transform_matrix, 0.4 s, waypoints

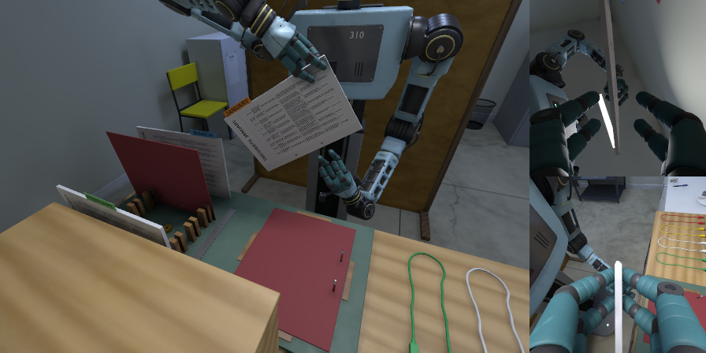R 313 -37 384, -21 73 -65, 98 20 -9, 0, tips 19 -7 130, 19 9 130, -19 9 131, -19 -8 130. L 287 12 131, 20 -53 83, 96 27 -6, 40, tips 19 28 131, 19 -28 131, -19 -28 131, -19 28 131. Base. Camera 918 70 519, -76 -31 -57, -34 94 -5
right matrix: -0.060 0.975 -0.212 0.313 0.655 0.199 0.729 -0.037 0.753 -0.095 -0.651 0.384; gripper: 0.000; thumb: 0.019 -0.007 0.130; index: 0.019 0.009 0.130; middle: -0.019 0.009 0.131; ring: -0.019 -0.008 0.130
left matrix: 0.194 0.960 0.200 0.287 -0.805 0.272 -0.527 0.012 -0.560 -0.059 0.826 0.131; gripper: 0.040; thumb: 0.019 0.028 0.131; index: 0.019 -0.028 0.131; middle: -0.019 -0.028 0.131; ring: -0.019 0.028 0.131
base: 0.000 0.000 0.000

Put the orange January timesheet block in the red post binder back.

right matrix: -0.108 0.959 -0.262 0.314 0.576 0.275 0.770 -0.025 0.811 -0.067 -0.582 0.397; thumb: 0.019 0.018 0.113; index: 0.019 -0.030 0.099; middle: -0.019 -0.030 0.099; ring: -0.019 0.030 0.100
left matrix: 0.193 0.961 0.200 0.287 -0.804 0.272 -0.529 0.010 -0.562 -0.059 0.825 0.131; thumb: 0.019 0.027 0.131
